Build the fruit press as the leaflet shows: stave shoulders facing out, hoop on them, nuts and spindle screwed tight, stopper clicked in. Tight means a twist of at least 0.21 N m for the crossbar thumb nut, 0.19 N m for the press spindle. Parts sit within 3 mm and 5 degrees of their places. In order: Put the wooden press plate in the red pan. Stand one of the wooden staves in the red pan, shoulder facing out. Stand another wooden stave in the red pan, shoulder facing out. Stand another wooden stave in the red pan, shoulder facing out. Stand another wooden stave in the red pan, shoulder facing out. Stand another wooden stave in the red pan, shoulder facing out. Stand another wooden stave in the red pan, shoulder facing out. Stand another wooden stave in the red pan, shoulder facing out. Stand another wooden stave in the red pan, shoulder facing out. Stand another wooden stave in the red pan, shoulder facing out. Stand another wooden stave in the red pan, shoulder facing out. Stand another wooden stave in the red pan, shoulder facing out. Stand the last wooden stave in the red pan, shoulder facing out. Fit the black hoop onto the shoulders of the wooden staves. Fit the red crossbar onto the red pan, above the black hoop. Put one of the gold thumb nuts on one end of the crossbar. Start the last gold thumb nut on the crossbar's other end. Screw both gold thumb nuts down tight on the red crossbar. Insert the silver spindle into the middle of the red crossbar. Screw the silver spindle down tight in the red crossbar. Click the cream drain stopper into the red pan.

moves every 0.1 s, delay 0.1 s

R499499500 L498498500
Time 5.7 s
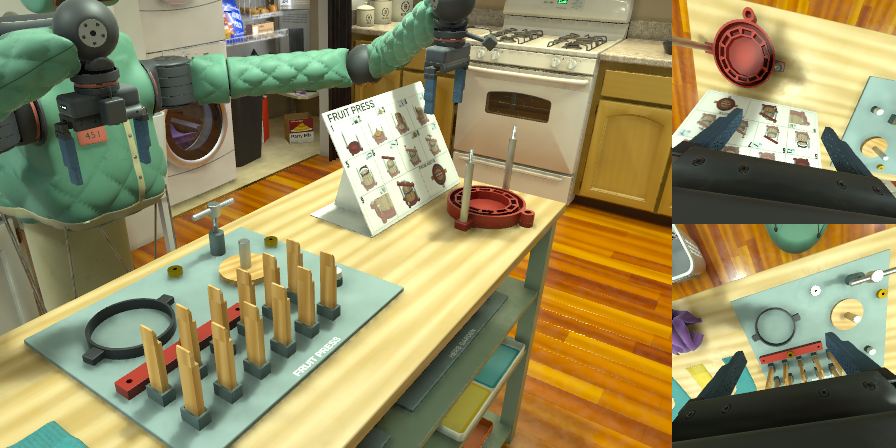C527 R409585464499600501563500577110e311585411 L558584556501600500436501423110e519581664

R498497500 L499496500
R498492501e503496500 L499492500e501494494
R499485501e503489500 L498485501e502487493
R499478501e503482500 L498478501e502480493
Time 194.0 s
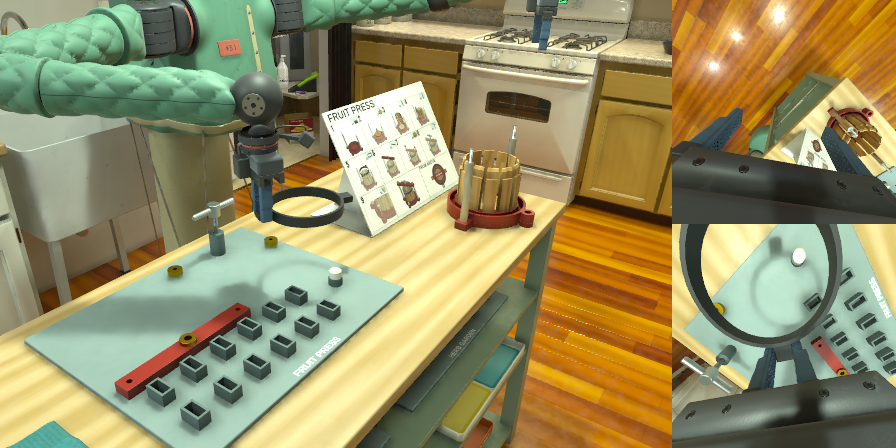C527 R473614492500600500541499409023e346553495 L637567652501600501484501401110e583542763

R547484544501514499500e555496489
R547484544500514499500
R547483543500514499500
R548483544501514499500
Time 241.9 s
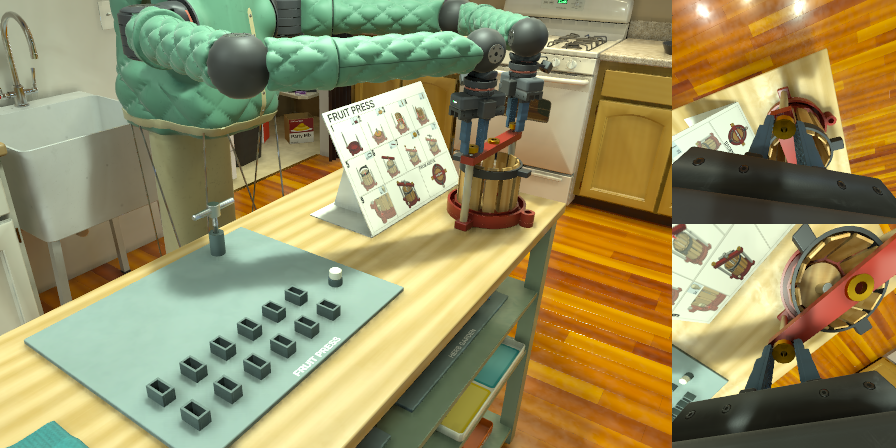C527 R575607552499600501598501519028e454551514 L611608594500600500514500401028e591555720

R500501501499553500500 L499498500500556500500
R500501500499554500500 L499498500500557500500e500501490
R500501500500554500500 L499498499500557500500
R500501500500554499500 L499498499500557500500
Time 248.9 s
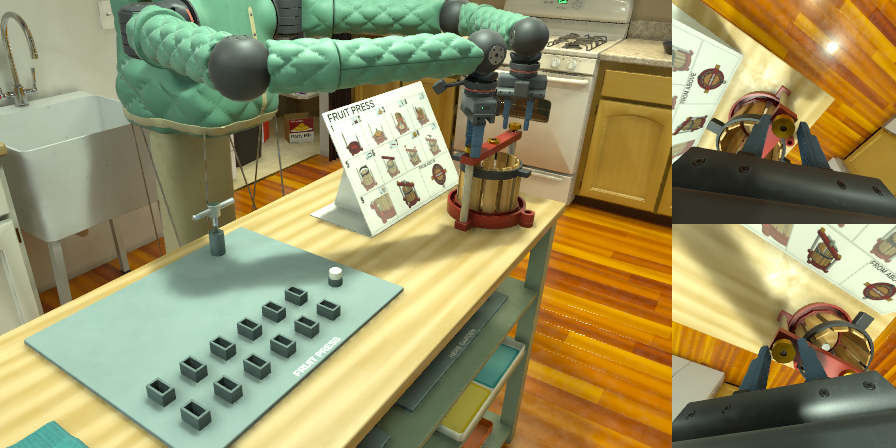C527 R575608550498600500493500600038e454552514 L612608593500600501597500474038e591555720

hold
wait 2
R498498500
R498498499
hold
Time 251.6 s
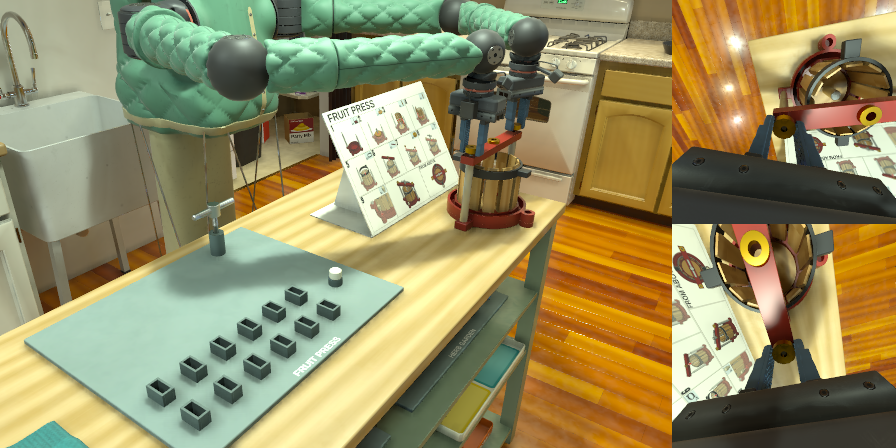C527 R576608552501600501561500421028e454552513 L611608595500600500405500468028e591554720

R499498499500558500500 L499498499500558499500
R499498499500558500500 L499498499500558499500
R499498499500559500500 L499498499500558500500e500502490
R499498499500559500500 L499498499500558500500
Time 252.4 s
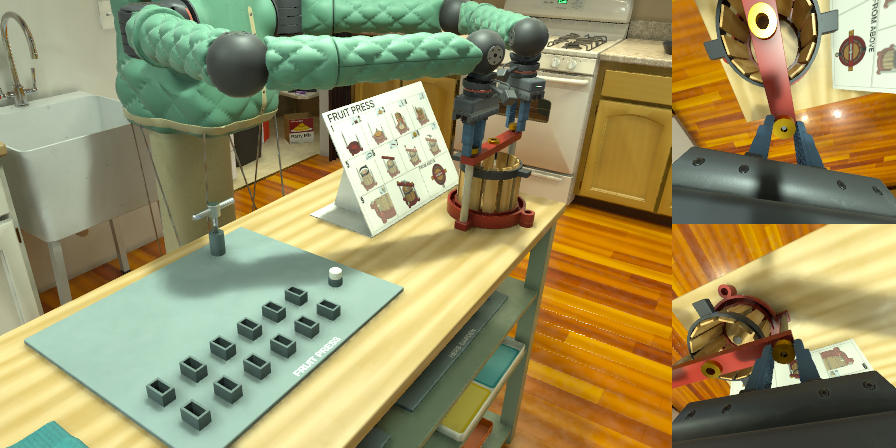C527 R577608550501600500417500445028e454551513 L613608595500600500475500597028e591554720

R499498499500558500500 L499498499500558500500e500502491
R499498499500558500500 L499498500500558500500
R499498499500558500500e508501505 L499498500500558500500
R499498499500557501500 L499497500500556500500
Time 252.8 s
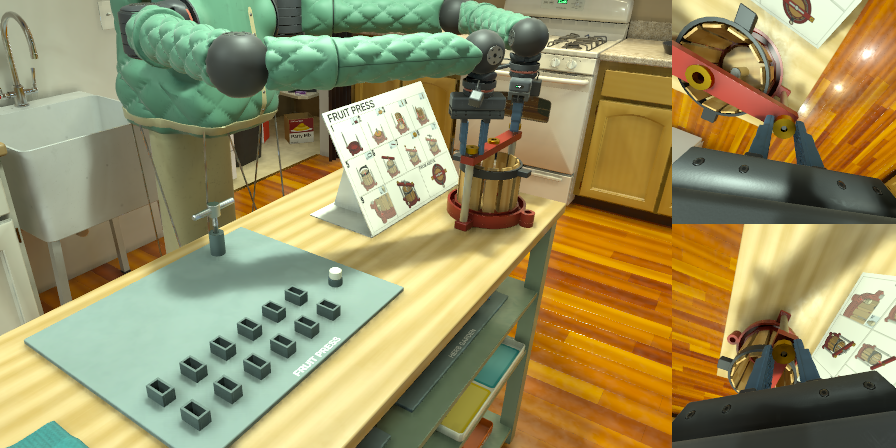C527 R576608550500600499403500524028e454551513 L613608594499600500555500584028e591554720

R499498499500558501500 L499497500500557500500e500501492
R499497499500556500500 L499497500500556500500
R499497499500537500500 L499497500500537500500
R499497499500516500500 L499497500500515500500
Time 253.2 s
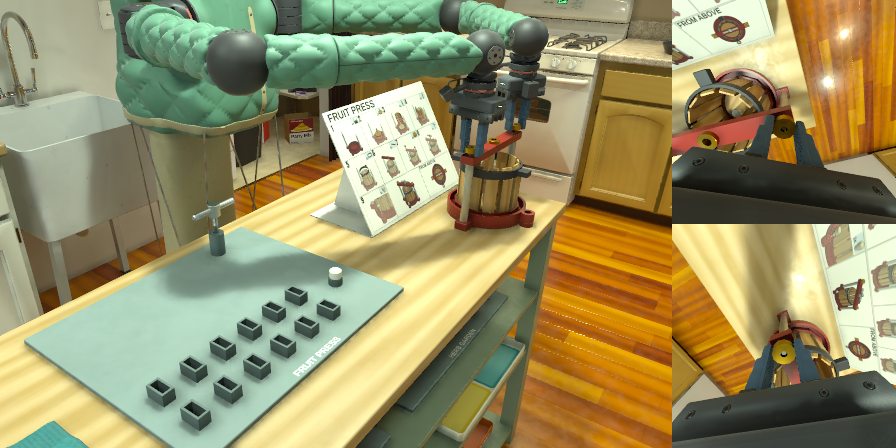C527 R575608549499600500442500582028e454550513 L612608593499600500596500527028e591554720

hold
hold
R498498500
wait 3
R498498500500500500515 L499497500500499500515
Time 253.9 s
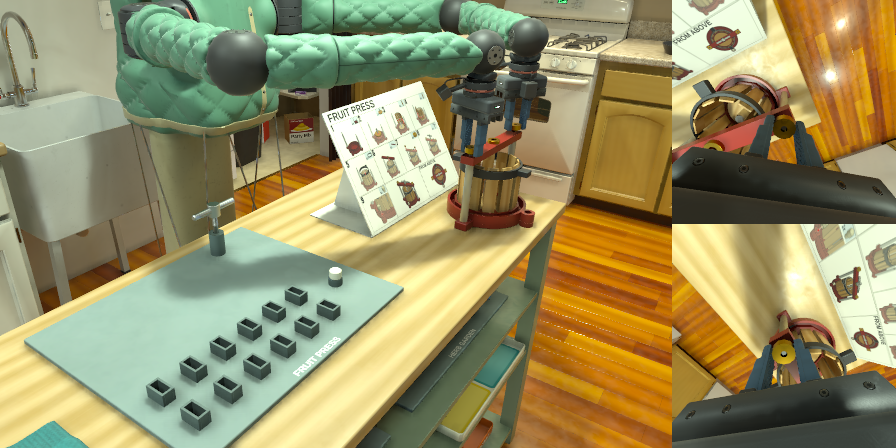C527 R575608549499600500445500584028e454550513 L612608593499600500597500525028e591554720

R498498500500500500510 L499497500500499500510
hold
hold
R499499500500499500500
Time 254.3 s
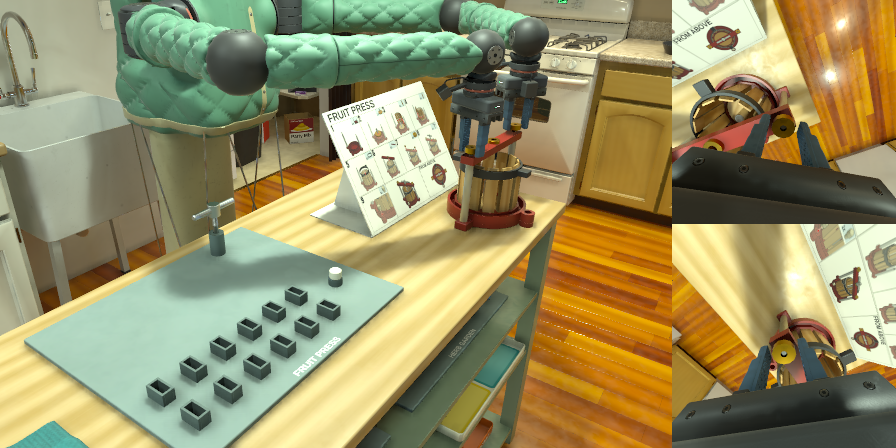C527 R575608549499600500445500584038e454550513 L612608593499600500597500525038e591553720

R499499500500484500500 L498499500500485500500
R499498500500463500500 L498499500500463500500
R499498499500449500500 L498498500500448499500e500503490
R498498499500445500500 L499497500500445499500
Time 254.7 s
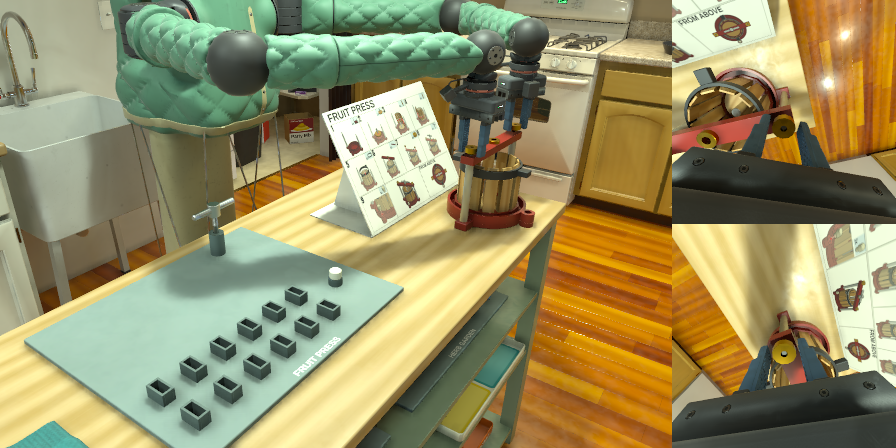C527 R576608549499600500420500561038e454550513 L612608594499600500583501556038e591554720

R498498500500443500500 L499497500500443500500
R498498500500443499500 L498499500500443500500e500503490
R499498500500442499500 L498498500500442500500
R498498499500444500500 L498497500500444499500
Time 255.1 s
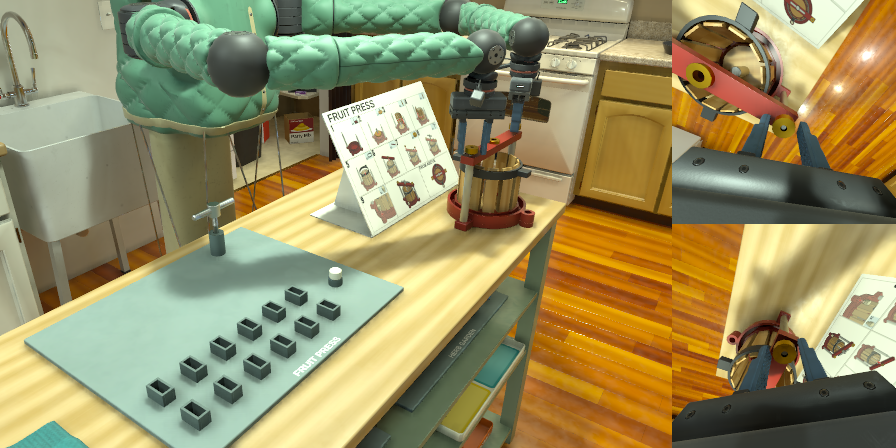C527 R577608550500600499401500484038e454551513 L613608594500600500516500599038e591554720

R498498500500442500500 L499499500500442500500e500504490
R498499500500442500500 L499499500500442500500
R499499500500443500500 L499498500500443500500
R499498500500443500500 L498498500500443500500e500503490
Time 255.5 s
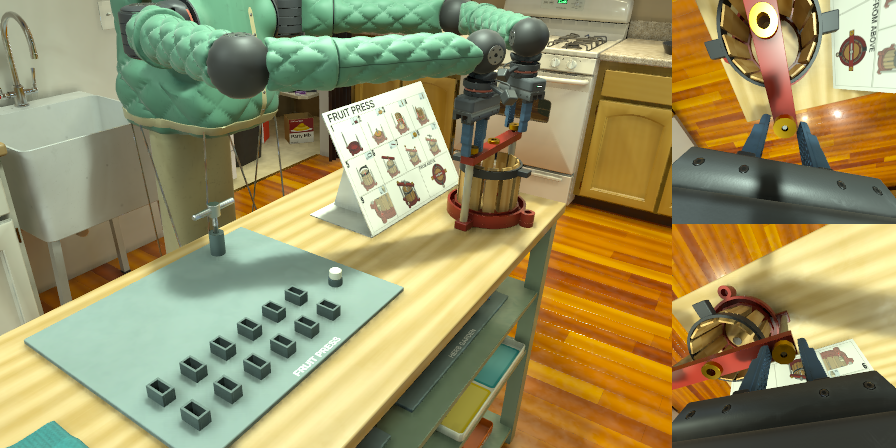C527 R577608551500600499444500417038e454551513 L613608595500600500439500579038e591554720

R499498501500442500500 L498498500500442499500
R498498500501442499500 L498498500500442499500
R497499500501442500500 L498499500500442500500e500505490
R498499499500443500500e506504504 L498497499500442500500
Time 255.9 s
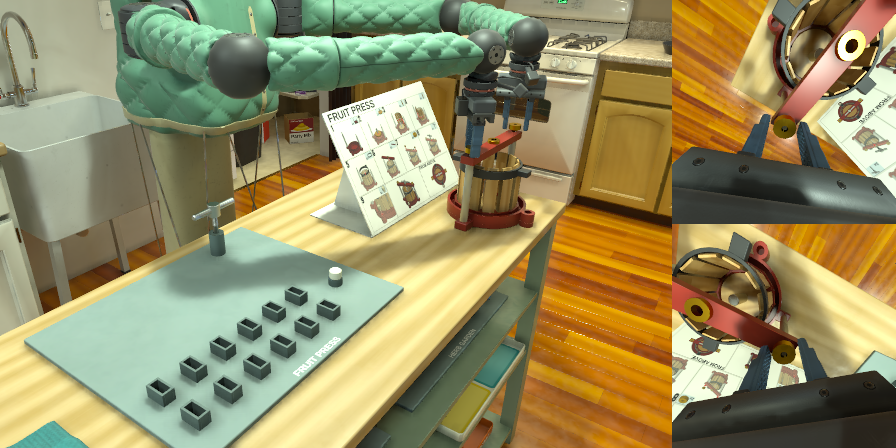C527 R577608552501600501523500403038e454552513 L612608595501600500400501509038e591554720

R499498500500442500500 L498497500500443500500
R499497500500443499500 L498498500500444500500
R498500501500442500500 L499500501500442500500
R498498500500444500500 L499498500499443500500e500505492
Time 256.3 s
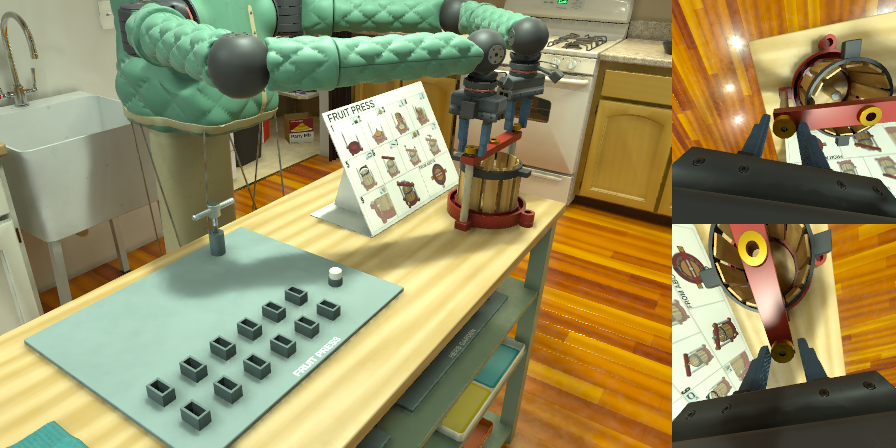C527 R575608552501600501587500451038e454552513 L611608595501600501426501433038e591555720

R498498500501443500500 L498498500499443500500
R498498500501443500500e507503505 L498498500500444500500
R499498500500443500500 L498497499500443500500
R499498501500444500500 L498498500500443500500e500505489
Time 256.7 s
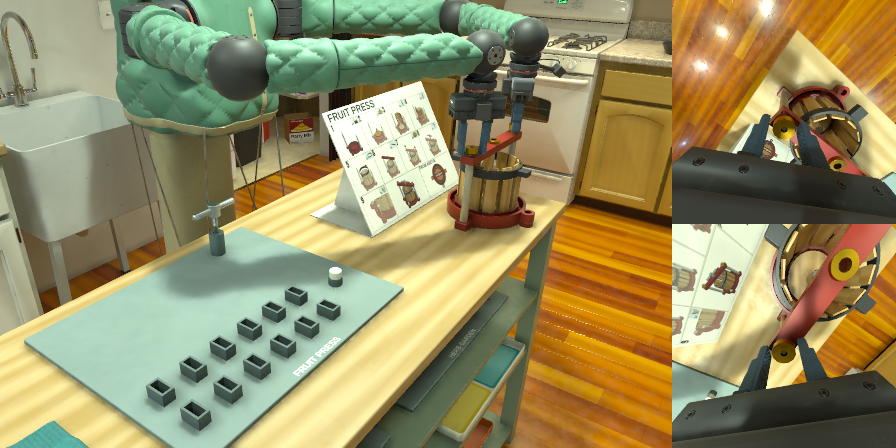C527 R574608551499600501595500531038e454551513 L611608594500600500498500400038e591555720

R499499501500442500500 L498499500500442500500
R499498500500443500500 L499499500500443500500e500502490
R498499499500442500500 L499499500500442500500
R498499500500444500500 L499497500500444499500
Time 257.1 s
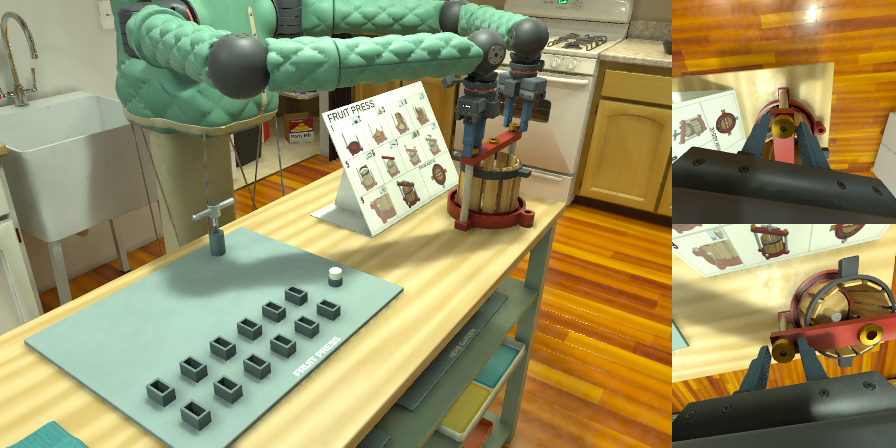C527 R574608550499600500542500591038e454552513 L611608594500600501573501431038e591555720

R498498500500458500500 L498497500500458499500
R498498500500479500500 L498498500500479500500
hold
hold
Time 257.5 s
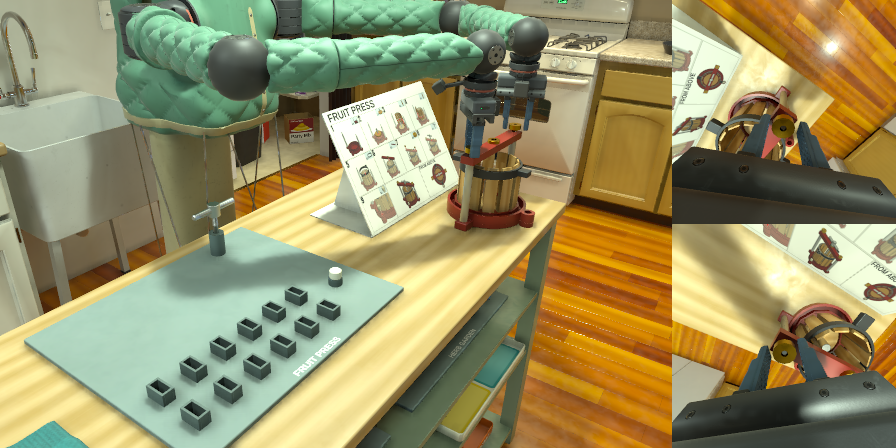C527 R575608550498600500494500600038e454552513 L612608593500600500596500474038e591556720

R499498500500501500462 L498498500500500500462
hold
hold
hold
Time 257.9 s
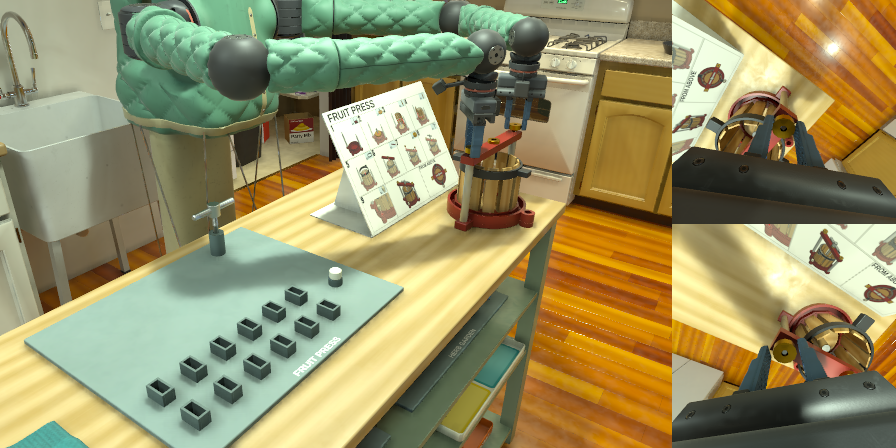C527 R575608550498600500494500600028e454552514 L612608593499600500597501474029e591556720

hold
R498499499500514499500 L499499500500515499500e500500490
R498499499500536499500 L499499500500537499500
R498499499500552500500 L499499500500552500500
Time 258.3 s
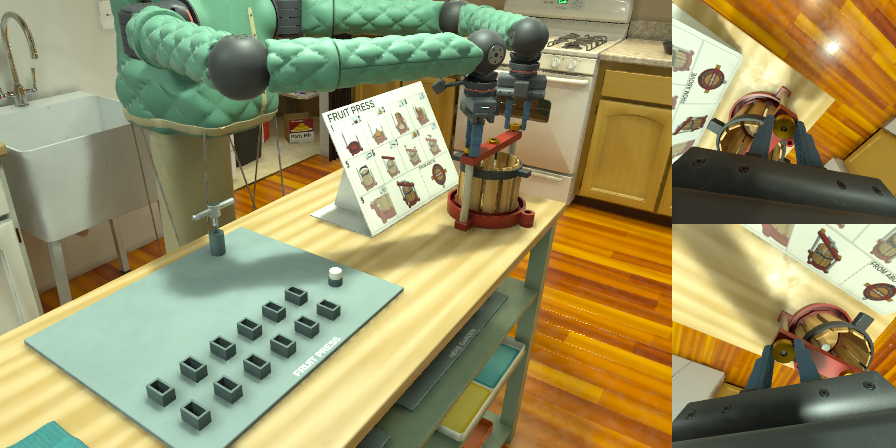C527 R575608550499600500508500600028e454552513 L612608593500600501592501460028e591555720

R498499499500558500500 L499498500500557500500e500502490
R498499500500557500500 L499498500500557500500
R498498500500557500500e507501505 L499498500500557500500e499501492
R499498500500558500500 L499498500500557500500
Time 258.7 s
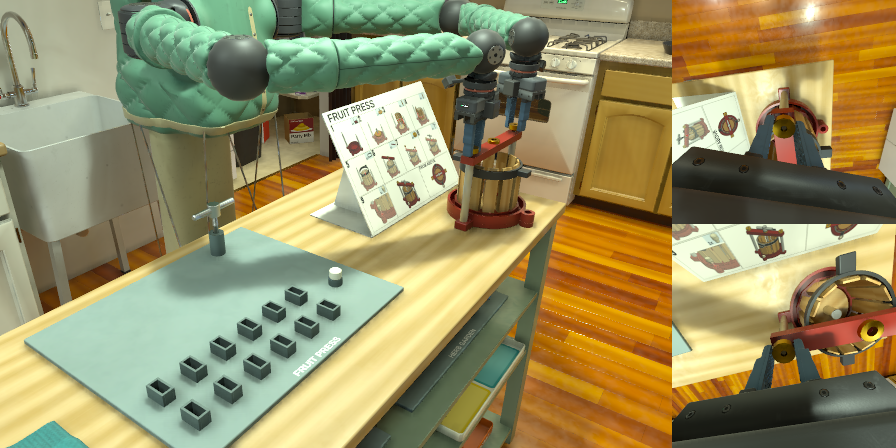C527 R574608551499600501577500563028e454552513 L611608594500600501534501406028e591555720

R499498500500557500500 L499498500500557500500
R499498500500557500500 L499498500500557500500e500503491
R499498500500558500500e507504504 L499498499500558500500e500501492
R499498500500557500500 L499498499500558500500
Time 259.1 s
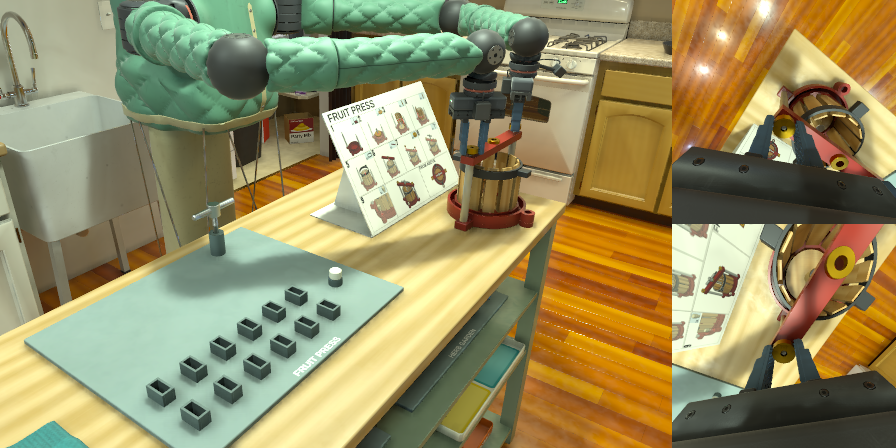C527 R575608552500600501599500486028e454552513 L611608595500600500455501411028e591555720

R499498500500557500500 L499498499500558500500
R499498499500557500500e507504504 L499498499500557500500e500502491
R499498499500557500500 L499498500500556500500
R499498499500559500500 L499498500500558500500e500500491
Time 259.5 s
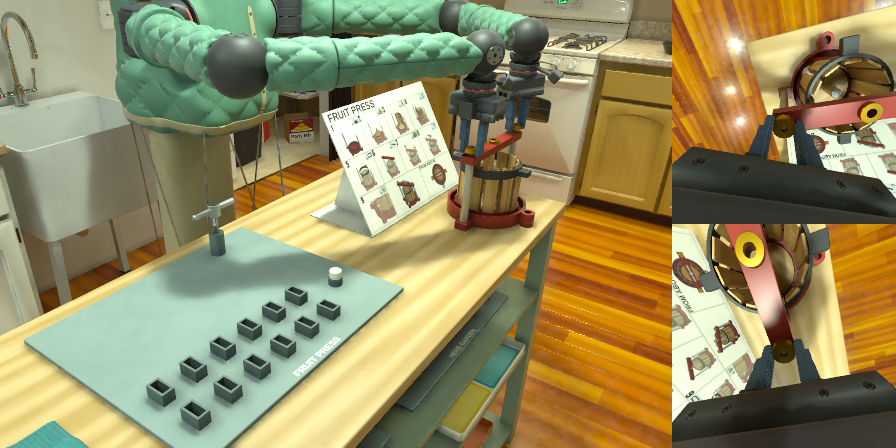C527 R576608552501600501557500418028e454552513 L611608595501600500404501473028e591555720

R499498499500557500500 L499498500500557500500
R499498499500557500500 L499498500500557500500
R499498499500557500500 L499498500500557500500e500502491
R499497499500558500500 L499498500500558500500
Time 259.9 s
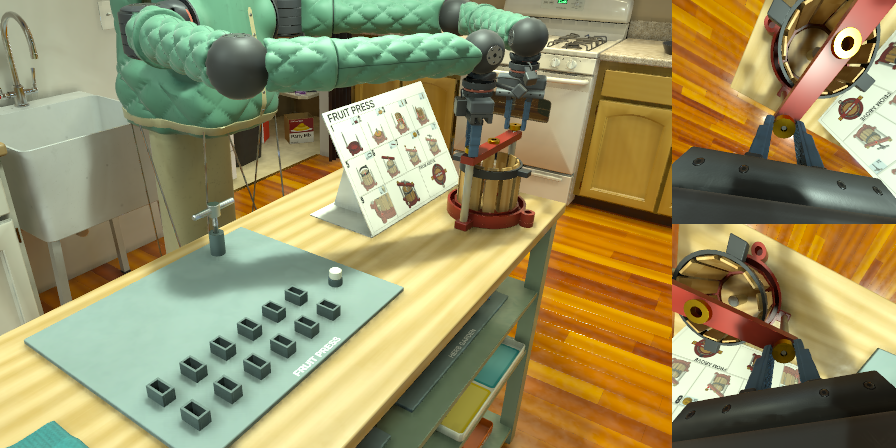C527 R577608552501600500479500402028e454552513 L612608595500600500414501551028e591554720

R499497499500558500500e508499505 L499498500500558500500
R499498499500558500500 L499498500500558500500
R499498499500558500500 L499498500500558500500e500502490
R499498499500557500500 L499498500500557500500
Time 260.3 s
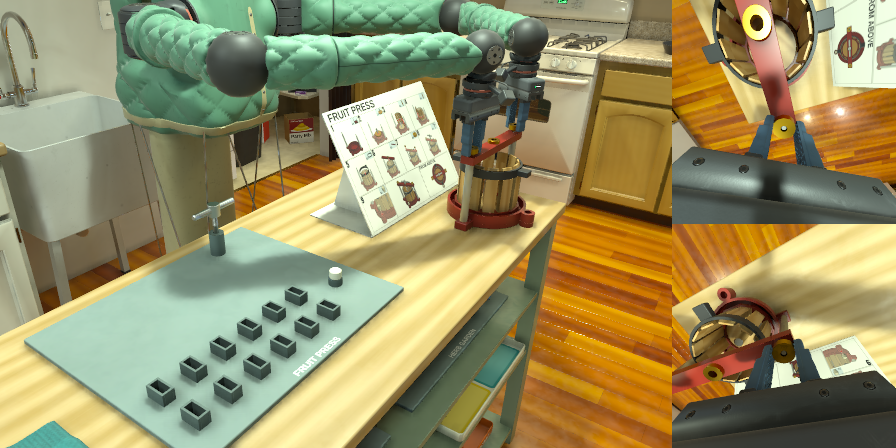C527 R577608550501600499414500449028e454550513 L613608595500600499479501598028e591554720

R499498499500558500500 L499498500500558500500
R499498499500559501500 L499498500500558500500e500502491
R499498499500558501500 L499498500500558500500
R499498499500558500500 L499498500500559500500
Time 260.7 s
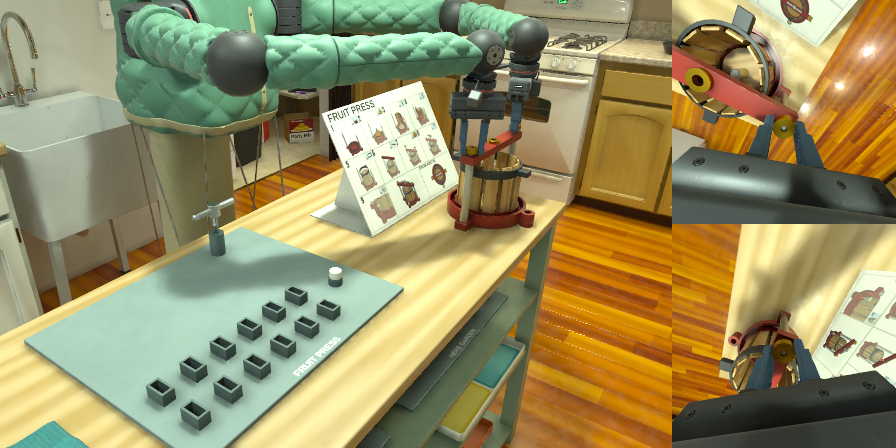C527 R576608550500600499404500529028e454550513 L613608594499600500558501581028e591554720

R498498499500557500500 L499498500500557500500e500501491
R498498499500544500500 L499498500500543500500
R498498499500520500500 L499498500500520500500
R498497499500506500500
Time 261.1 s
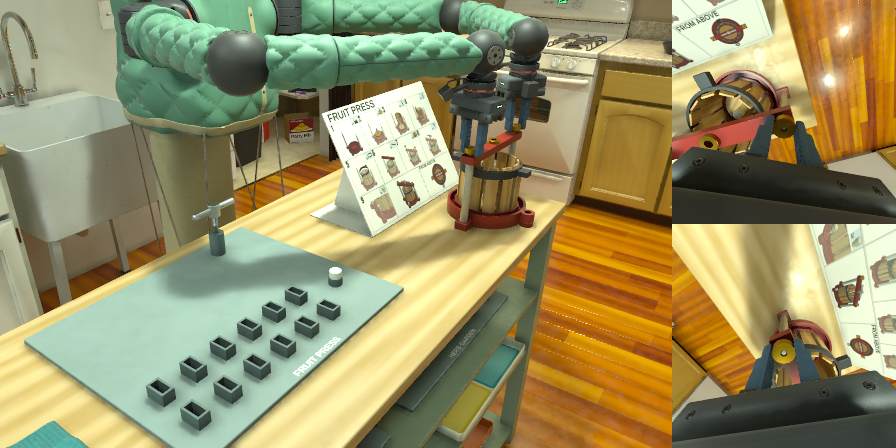C527 R575608550499600500444500583028e454550513 L612608594499600500596501526028e591554720

hold
hold
R498498500500500500500 L498498500500500500500
hold
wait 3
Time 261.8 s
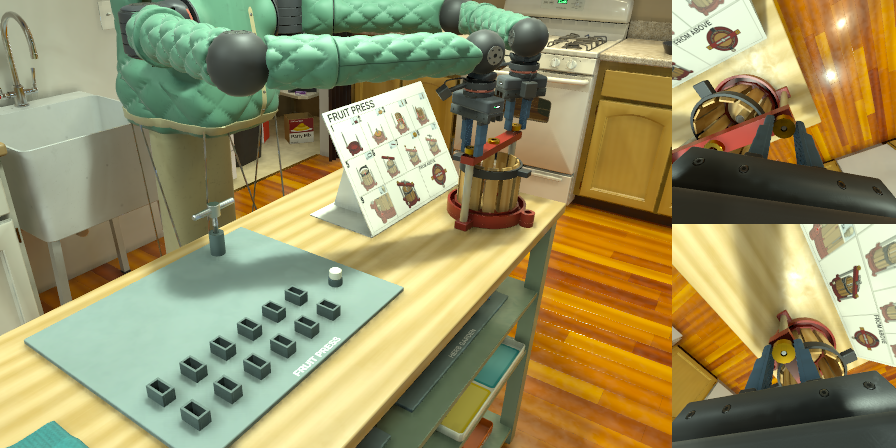C527 R575608550499600500446500584028e454550513 L612608593499600500597501524028e591553720

R498498500500500500515 L498498500500500500515
R498498500500500500510 L498498500500500500510
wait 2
R498499500500490500500 L499498500500491500500
R499498499500471500500 L499498500500472500500
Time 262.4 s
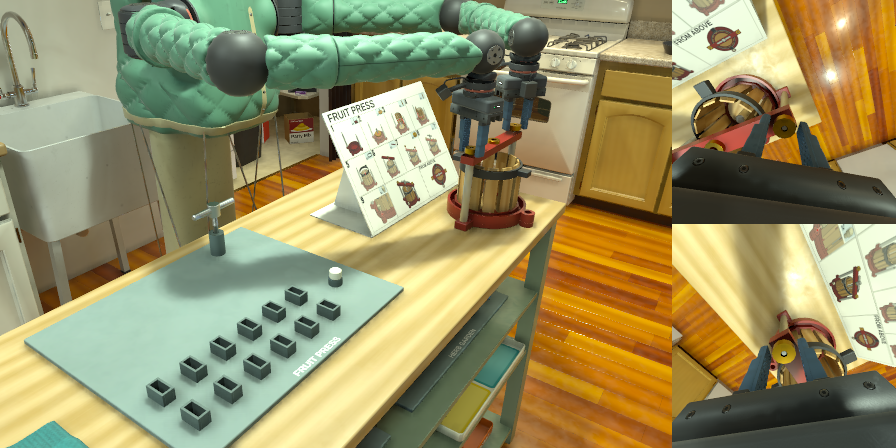C527 R575608549499600500445500584038e454550513 L612608593499600500597501525038e591554720

R499498499500455500500 L499498500500456499500e500503490
R499498500500448500500 L499498499500448499500
R498498500500445500500 L499497499500445500500
R498498500500442500500 L498498500500442500500e500504490
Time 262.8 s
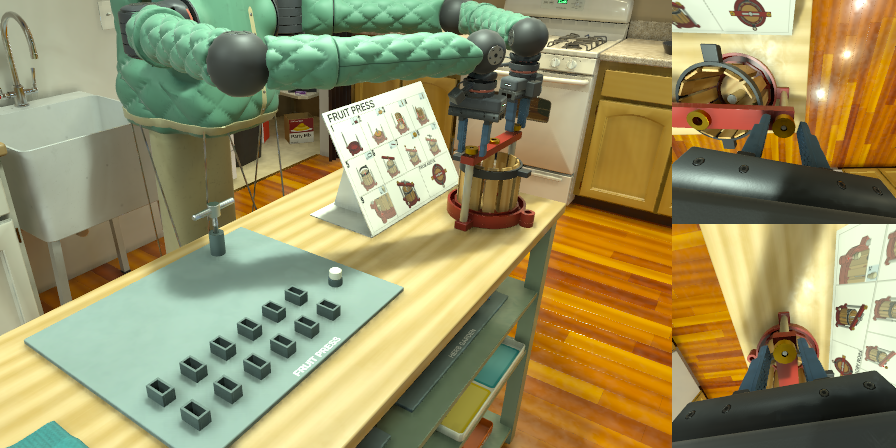C527 R576608549499600499406500535038e454551513 L613608594500600500564500577038e591554720

R499499500500442500500 L499498500500442500500
R499499500500442500500 L499497500500442500500e500501490
R498498499500443499500 L498499500500442500500
R498498499500443499500 L498498500500443499500
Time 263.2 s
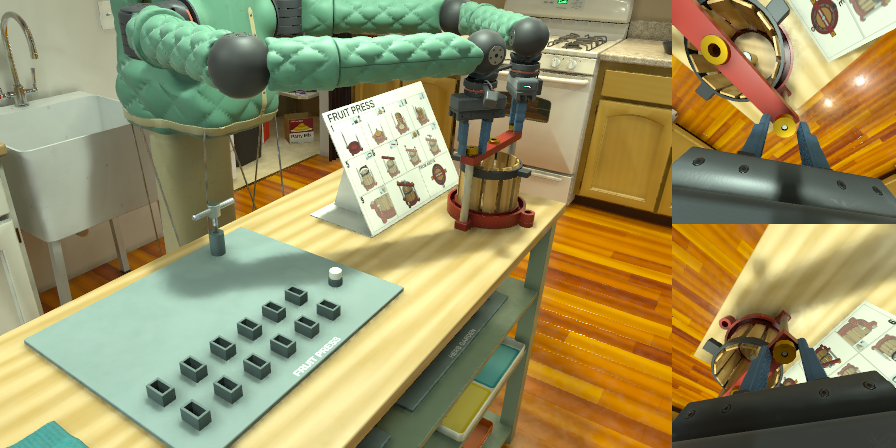C527 R577608550500600499411499455038e454551513 L613608595499600500486500599038e591554720

R498499500500442500500 L498499500500442500500e500505490
R498498501500442500500 L499497500500442500500
R498498500500443500500 L499497500500443500500e500501490
R498498500500444500500 L498499500500443500500
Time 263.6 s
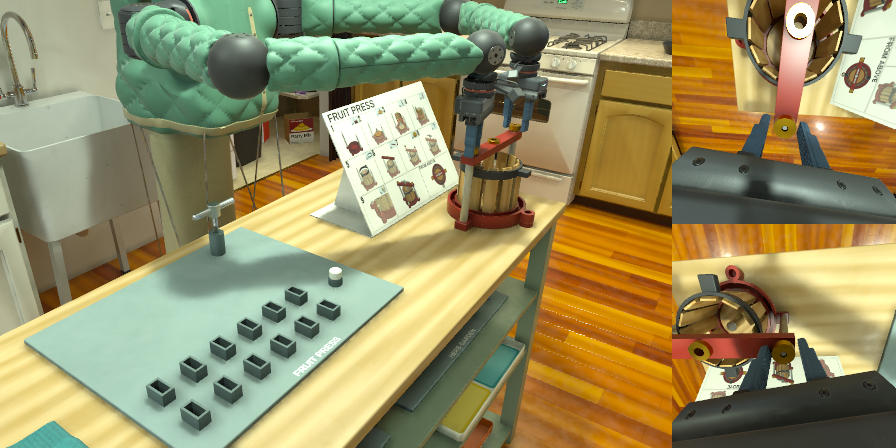C527 R577608551501600500473500404038e454552513 L612608595500600500418500557038e591554720

R499498500500443500500 L498498500500443500500
R499498500501443500500 L498499500500443500500e500504490
R499499500501443500500 L499498500500444500500
R498499500500442500500 L499497500500442500500
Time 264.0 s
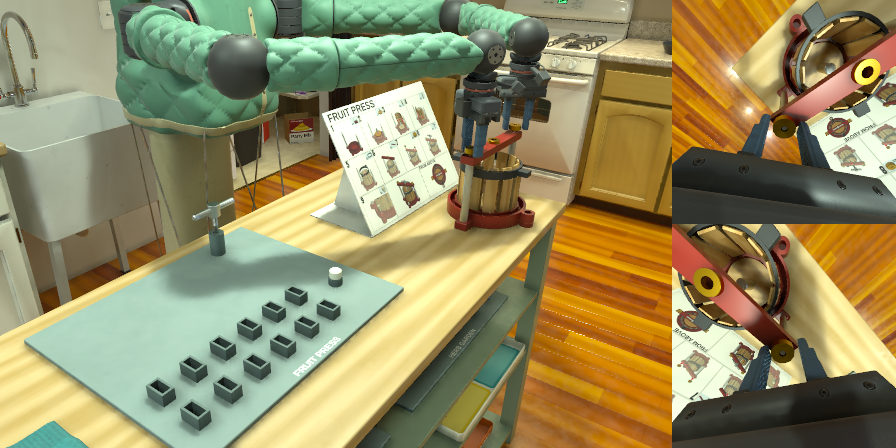C527 R576608552500600501551500414038e454552513 L612608595501600500402500479038e591554720

R498498500500442499500e507502504 L498499500500442500500e500505491
R499498501501444500500 L498498500500443499500
R499498501500444500500 L498498500500444500500
R498499500500443500500 L498498500500443500500e500503490
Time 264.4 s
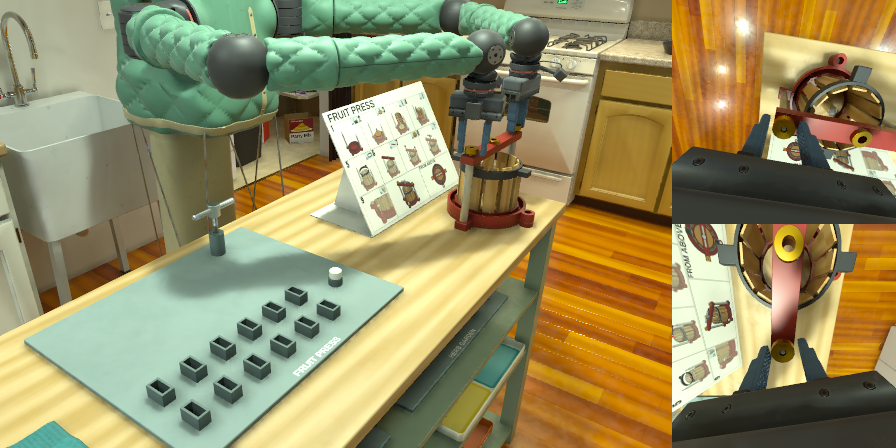C527 R575608552500600501598501480038e454552513 L611608595501600500450501414038e591555720

R498498499500443500500 L498498500500443500500
R498498500501442500500 L498498500500442499500
R499498500500443500500 L498499500500443500500e500503491
R499499500500443500500 L499498500499443500500
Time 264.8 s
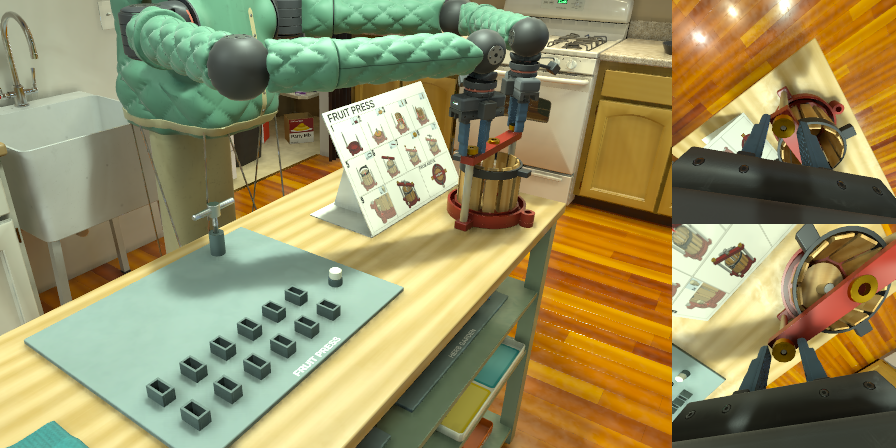C527 R574608551499600501581500558038e454552513 L611608594501600501529501404038e591555720

R498498500500443500500e506503504 L499497500499443500500
R498498500501443500500 L498499500500443500500
R498498500500448500500 L498498500500448500500
R498500500500468500500 L498499500500468500500
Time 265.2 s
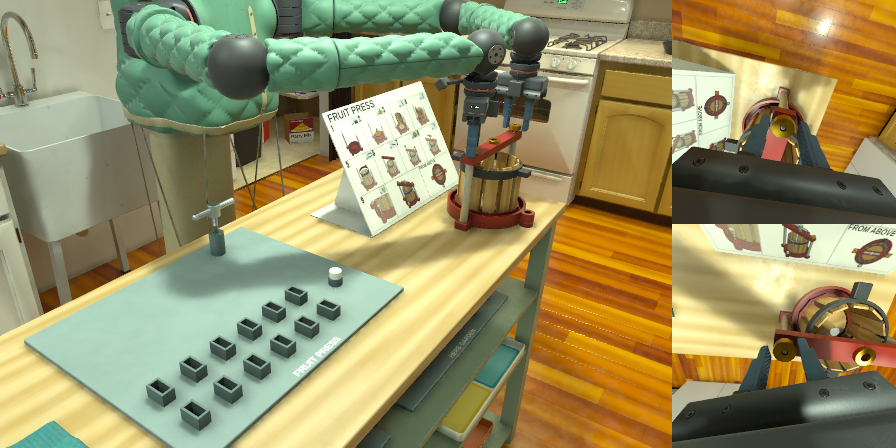C527 R574607550499600500513500599038e454552513 L612608593500600500590500456038e591555720

hold
hold
R498499501500500500462 L498499500500500500462
hold
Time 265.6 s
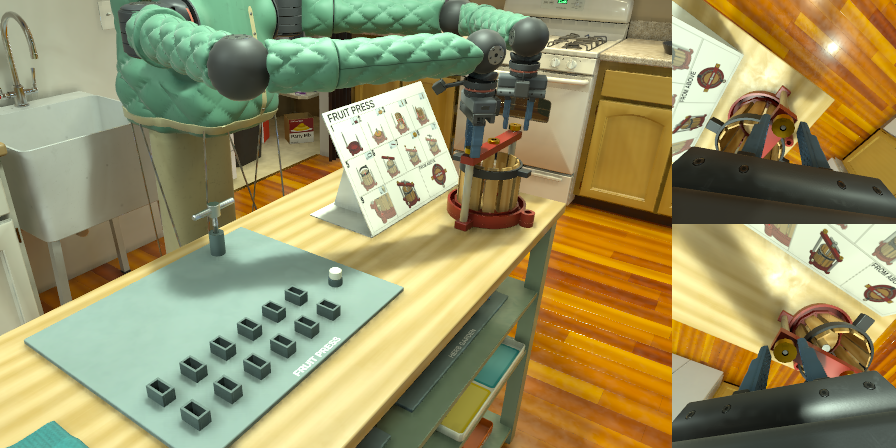C527 R575608550499600500494500600038e454552513 L612608593499600500596501473038e591555720

hold
R499498499
L499498500500501499500
R499498499500515499500 L499498500500515499500
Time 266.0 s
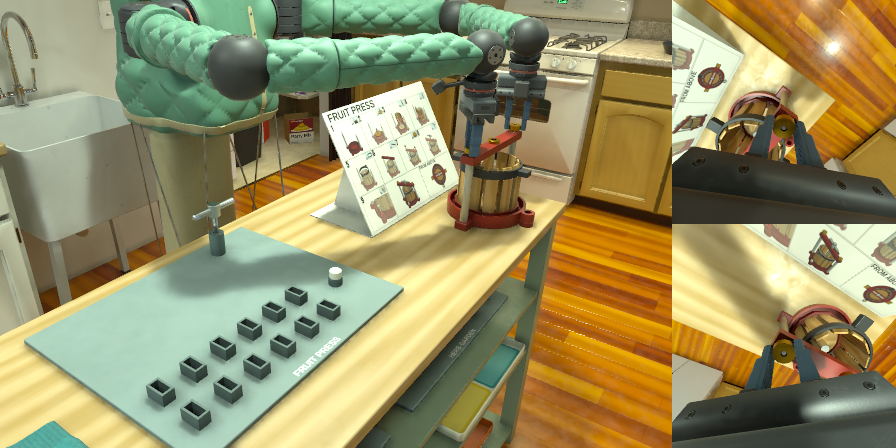C527 R574608550498600500494500600028e454552513 L612608593499600500596501473028e591555720

R499498499500537499500 L499498500500536499500
R499498499500552500500 L499498499500551499500e500501490
R499498499500557500500e507502505 L499498500500557499500
R499498499500557500500 L499498500500557499500
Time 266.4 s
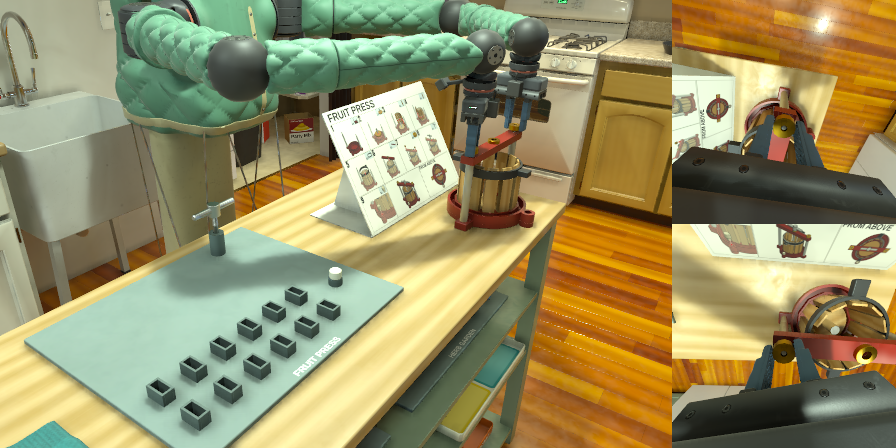C527 R574608551499600501555500584028e454552513 L611608594500600501561501421028e591555720

R499498499499558500500 L499498500500557499500
R499498499499559500500 L499498500500558500500e500502490
R499498499499558500500 L499498500500557500500
R499498499499558500500 L499498500500557500500
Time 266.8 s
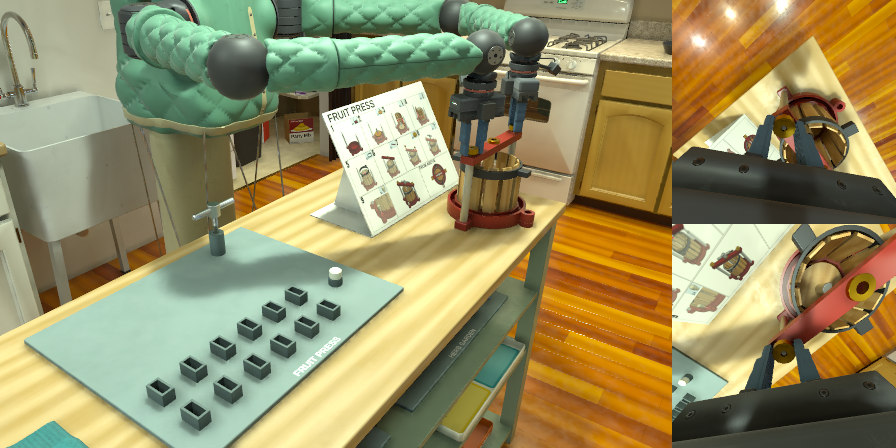C527 R575608552500600501599500517028e454552513 L611608594500600501483501401028e591554720

R499498499499558500500 L499498499500557500500e500502490
R499498499500558500500 L499498499500557500500
R499498499500558500500e508500505 L499498499500558500500
R499498499500557500500 L499498499500557500500
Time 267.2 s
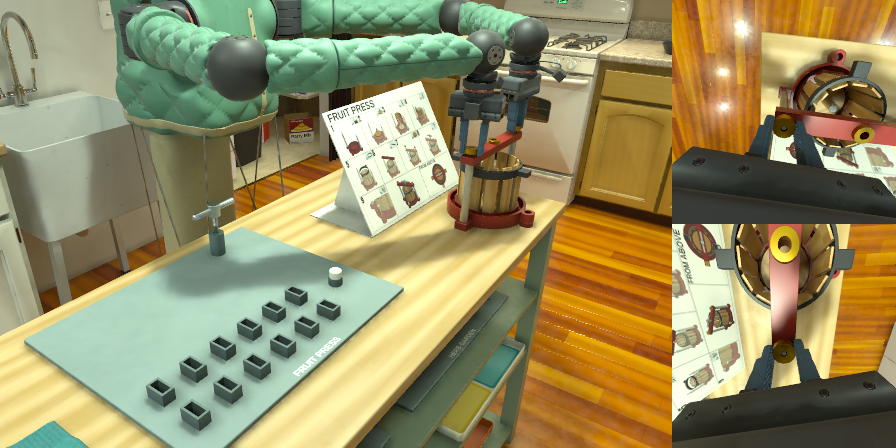C527 R576608552500600501579500439028e454552513 L611608595500600500416501445028e591554720

R499498499500557500500 L499498499500557500500e500501491
R499498499500559500500 L499498499500558500500
R499497499500558500500 L499498499500557500500
R499497499500558500500 L499497499500557500500e500502491
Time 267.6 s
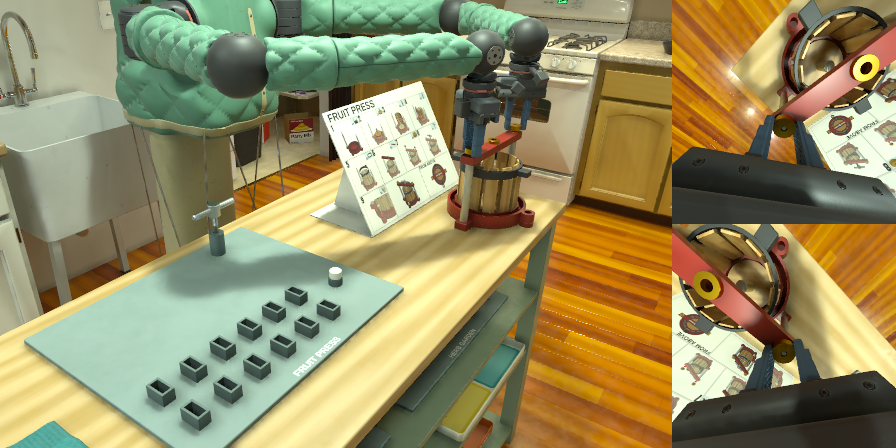C527 R577608552501600500509500400028e454551513 L612608595500600500403500524028e591555720

R499497499500558501500 L499497500500557500500
R499497499500558501500 L499497500500558500500
R499497499500558500500 L499497500500558500500e500502491
R499497499499558500500 L499497499500557500500
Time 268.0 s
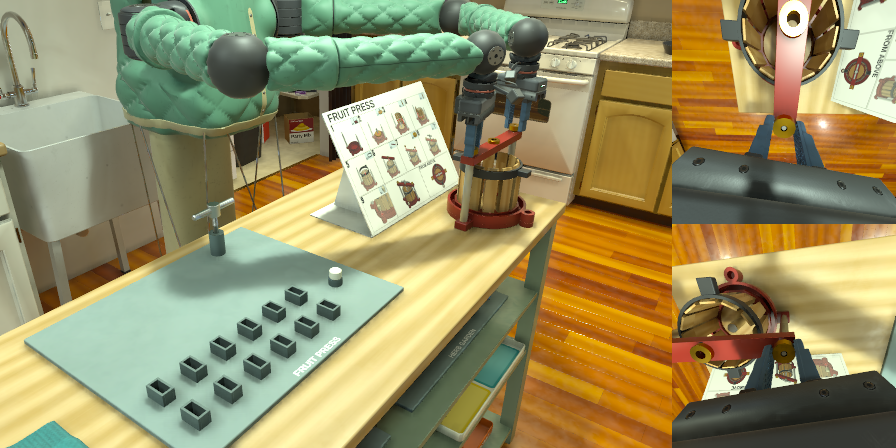C527 R577608551500600500434500425028e454551513 L612608595500600500451500587028e591554720

R499497499499558500500 L499497499500557500500
R499497499499558500500 L499497500500557500500e500502491
R499497499499558500500 L499497499500558500500
R499497499499558500500 L498497499500558500500
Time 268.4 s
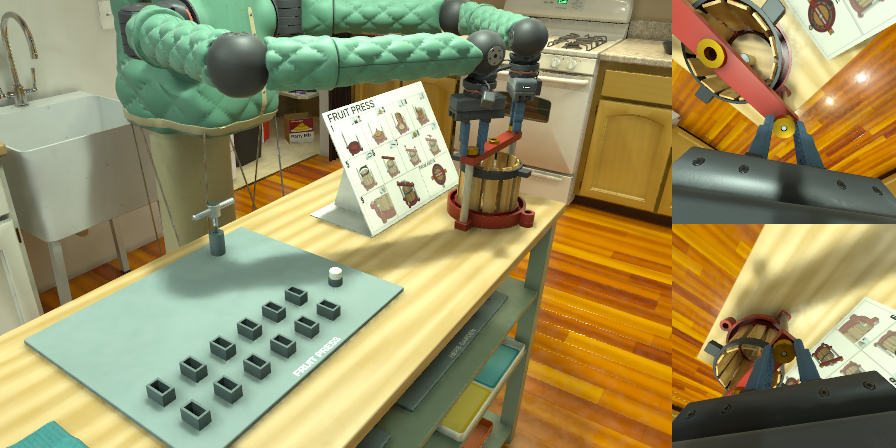C527 R577608550500600500400500497028e454551513 L613608594500600500530500595028e591554720

R499497499499558500500 L498497499500558500500e500502490
R499497499499557500500 L499497499500557500500
R499497499500558500500 L499497500500557500500
R499497499500544500500 L499497500500542500500e500502491
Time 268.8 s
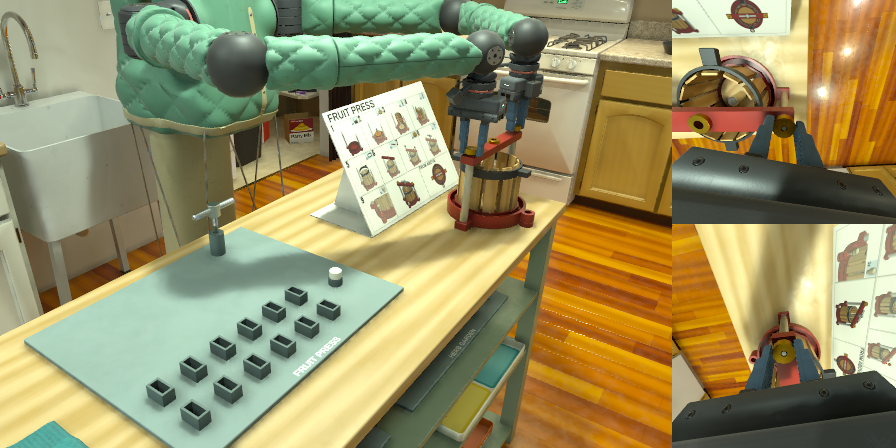C527 R575608549499600500431500572028e454551513 L612608594500600500591500542028e591554720

R499497499500521500500 L499497500500520500500
L499497500500506500500
hold
R498498500
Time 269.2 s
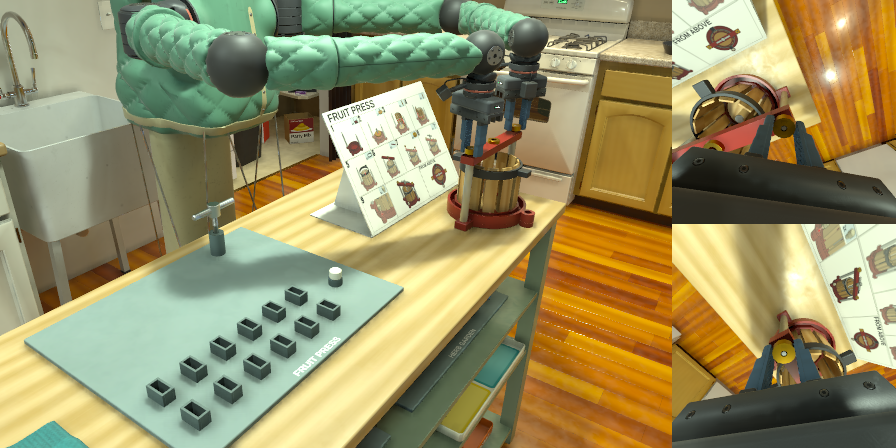C527 R575608549499600500445500583028e454551513 L612608593500600500597500524028e591554720

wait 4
R498498500500500500515 L499497500500499500514
R498498500500500500510 L499497500500499500510
hold
hold
